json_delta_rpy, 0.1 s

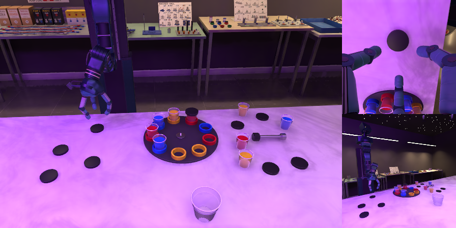R 416 -40 93, 0 1 -100, -73 68 1, 71, tips 0 -44 153, 38 22 152, -38 22 152. Base. Camera 1371 156 671, -83 11 -54, 13 99 0

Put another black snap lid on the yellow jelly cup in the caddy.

{"arm": {"position": {"x": 0.0, "y": -1.5, "z": -10.6}, "grip": 0.49}}
